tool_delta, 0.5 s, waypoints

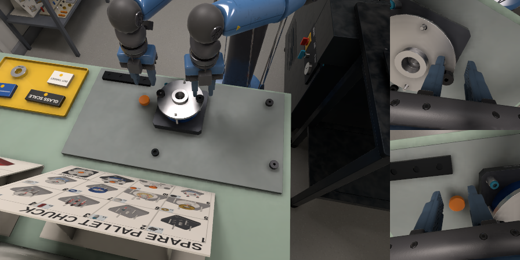R -162 581 477, 0 100 0, 99 0 -11, 41. L 15 557 416, -1 100 0, 100 1 7, 34. Base. Camera 659, -1 89 46, 100 1 0

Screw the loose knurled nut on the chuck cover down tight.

R500502499500500500500 L482524501499500499498 B499500501
